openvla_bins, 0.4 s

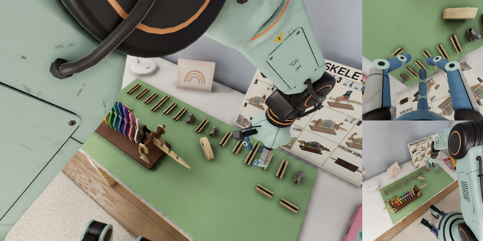R 210 85 561, -3 61 79, 21 -77 60, 33, tips 0 -36 147, 16 9 147, -16 10 147. Base. Camera 600, 0 -63 -78

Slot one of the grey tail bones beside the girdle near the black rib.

185 147 127 127 61 39 59 128 128 128 128 128 128 128 128 128 128 128 128
